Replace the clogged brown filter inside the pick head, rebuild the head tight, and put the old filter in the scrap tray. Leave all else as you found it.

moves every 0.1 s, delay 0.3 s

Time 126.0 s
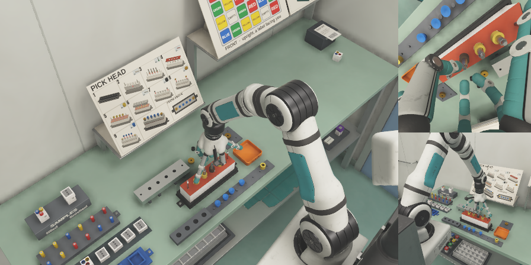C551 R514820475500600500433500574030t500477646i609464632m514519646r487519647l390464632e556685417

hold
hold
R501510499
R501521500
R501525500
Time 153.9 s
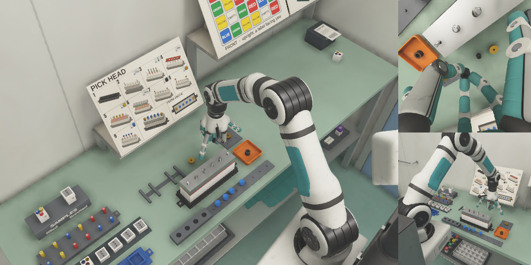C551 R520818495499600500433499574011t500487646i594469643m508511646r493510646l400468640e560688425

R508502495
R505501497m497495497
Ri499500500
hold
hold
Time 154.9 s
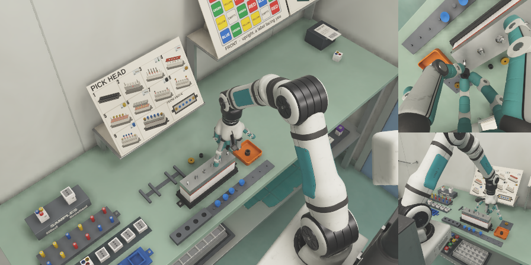C551 R529819489500600500433500574012t500486646i589471645m508512646r492511646l400468640e563686423

R501503499
hold
hold
hold
R501504499
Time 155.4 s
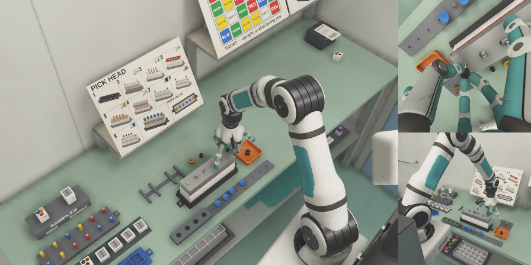C551 R529822489500600500433500574012t500486646i589471645m508512646r492511646l400468640e562687424

R501509499
R501510500
R500508500t500505497m498496497r503497498
R501505500t500501499m499499499r501499499
R501503499t500499500m501500500r499501500
hold
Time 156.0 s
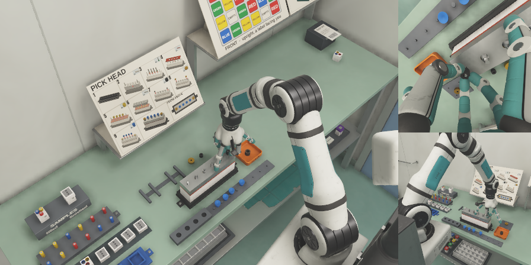C551 R529826489500600500433500574011t500487646i589471645m508512646r492510646l400468640e561689426

Rt500499500m501501500r499502500
Rt500499500r499502500
Rt500497500m502503500r498503501
Rt500495500i508498496m503504500r497504501l496498497
Ri513496493r497504501l494498496
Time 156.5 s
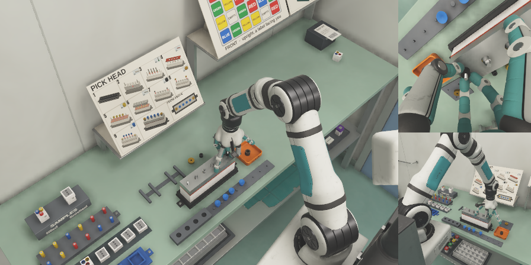C551 R529827489500600500433500574015t500485646i589471645m509513646r491512645l400468640e561690427

Rt500497500i517495490
R500497500i515495490l496498496
R499487501i511496491l496499497
R496476503i507498494l490497492
R483470510l490497491
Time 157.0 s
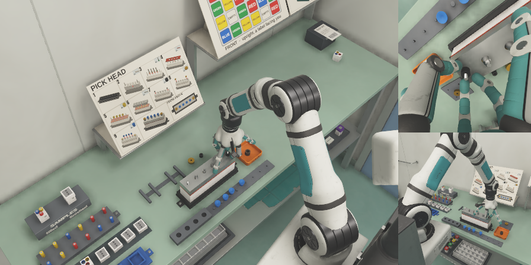C551 R529827489500600500433500574025t500480646i603467637m512517646r488516647l397467638e561689427

R470473518i504499496l493498494
R462491523
R461512524l496499496
R466531521i502499498l498499498
R474541517
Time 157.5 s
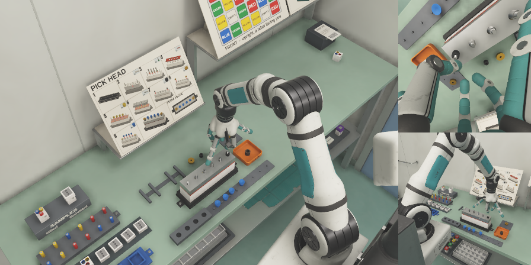C551 R520815494500600500433500574026t500479646i610464632m512517646r488517647l390464632e558690426

R483548510
R489549506i504499496
R495541503
R499529501
R501515499
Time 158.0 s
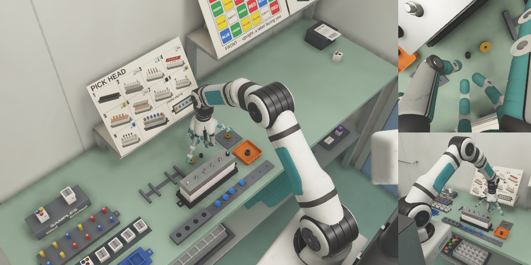C551 R505835503501600499433501574026t500479646i610464632m512517646r488517647l387464629e546710438

hold
hold
hold
R501504500
R501509501
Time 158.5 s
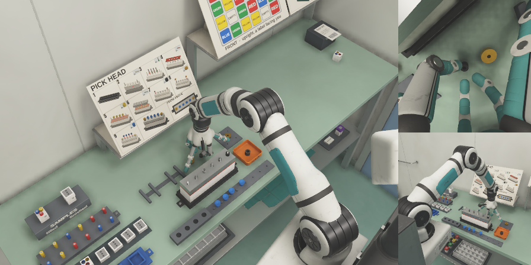C551 R504846504500600500433500574026t500479646i610464632m512517646r488517647l387463629e545715441

R501510500
R501509499t500501500i503499497m500499500r501498500
R501507499t500504500m498497500r503496500
R501504500r503496500
R501502500t500504501m498497501r503496500
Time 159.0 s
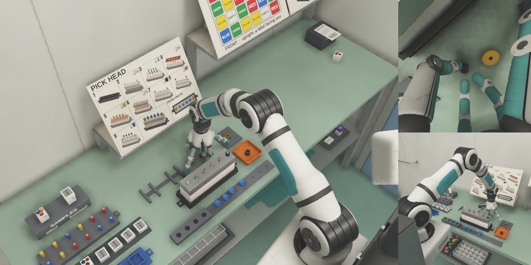C551 R504850504500600500433500574026t500479646i610464632m512517646r488517647l387463629e544717442

Rt500504500m497497500r503496499
Rt500504500m497496500r502497500
Rt500502499i502499498m499499499r501499499
Rt500505497i501500499m497496497r503496497l501500501
Rt500509494i498501502m496494495r505493495l505501504
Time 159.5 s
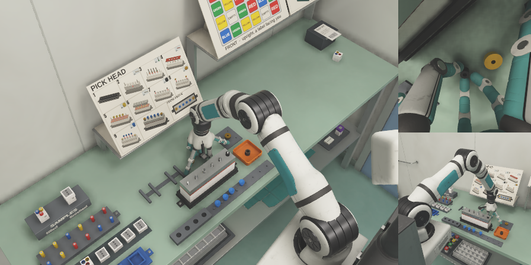C551 R504852504500600500433500574015t500485647i611464631m510514647r492511647l387463629e544719442

R500498499t500510494i494502505m495492495r505492495l508502507
R500492499t500506497i493502506m497495498r503496498
R500484498i493502505l506502505
R500474495i494502504l506502505
R499465491i496501503m497495497l505502504
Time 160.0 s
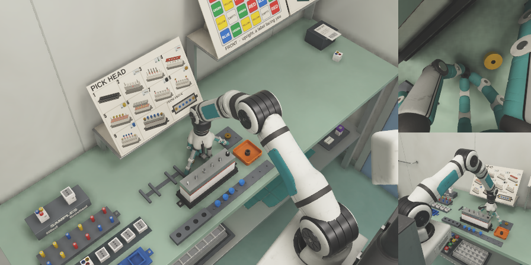C551 R504851504500600500433500574011t500487645i607466635m509512646r493510645l392465634e544718442

R497459484i494502504l504502503
R495457476
R492460467i498501501
R491466462t500507496i499500501r503495497l501500501
R490473457t500508495i498500501m496494496r504494496l502500501
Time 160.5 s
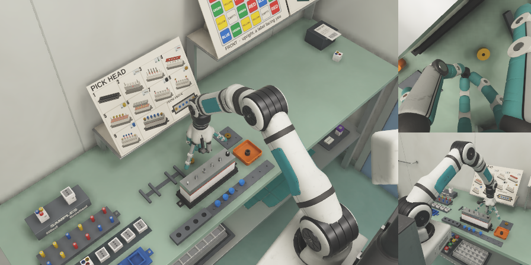C551 R503835499500600500433500574011t500487646i598468641m509512646r493510646l400467640e547703433

R489478455t500509495i498500501m495493496r505493496l501500501
R488483453i501500499l500500499
R489487452i500500499
R490492455t500507496i499501500m496494496r503495496l497499498
R492496462t500508496i497501502m496493496r504494496
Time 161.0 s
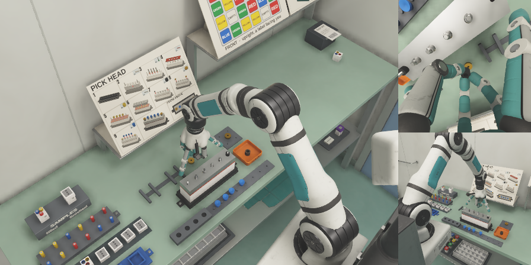C551 R497819477500600500433500574010t500487645i595469643m508512646r493510646l404468642e548689417

R494499473t500509495i495502502m496493495
R497500483t500506497m498495497r503496498
R499500491i498501501
R500500495i498500501
R501500497
